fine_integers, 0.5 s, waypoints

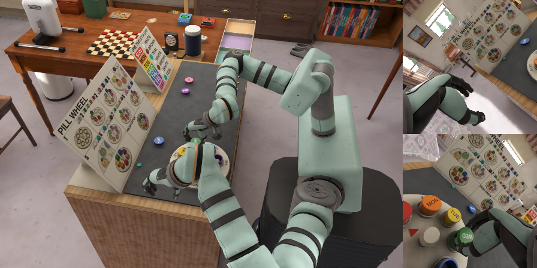R 506 -20 68, 1 0 -100, 99 -14 1, 34, tips 13 16 105, 18 62 105, 3 63 105. L 510 300 209, 0 0 -100, -100 7 0, 45, tips 13 -11 105, 18 -69 106, 3 -68 105. Camera 325 713 881, 15 -68 -72, -98 -22 1
50639,-1980,6783,23645,20600,94,3395,1277,1575,10478,1775,6205,10529,324,6256,10516,50998,30010,20910,21367,-22941,5,4527,1256,-1057,10475,1822,-6854,10563,316,-6834,10518

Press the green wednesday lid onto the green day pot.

50728,-2042,6071,23649,20598,87,1811,1436,3550,9997,1727,5043,10263,325,5562,10389,50989,30011,20913,21372,-22948,-9,4563,1273,-993,10472,1819,-6870,10564,315,-6866,10597
